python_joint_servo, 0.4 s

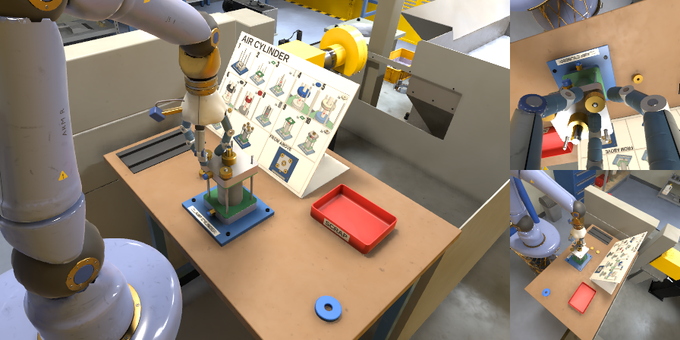R joints -7 5 9 118 -1 58 -22, 402 99 165, 0 0 -100, 78 63 0, 35, tips 0 -25 146, 22 13 146, -22 13 146. Torso joints 514. Base. Camera 1 -407 646, 57 52 -64, 69 -72 3
arm.servo_j([-0.129, 0.080, 0.162, 2.051, -0.016, 1.013, -0.379])
arm.gripper.move(0.035)
arm.move_thumb(0.000, -0.025, 0.146)
arm.move_index(0.022, 0.013, 0.146)
arm.move_middle(-0.022, 0.013, 0.146)
torso.move(0.514)
base.move(0.000, 0.000, 0.000)

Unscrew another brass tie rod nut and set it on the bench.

arm.servo_j([-0.128, 0.080, 0.162, 2.051, -0.015, 1.012, -0.384])
arm.gripper.move(0.027)
arm.move_thumb(0.000, -0.021, 0.146)
arm.move_index(0.019, 0.010, 0.146)
arm.move_middle(-0.019, 0.011, 0.146)
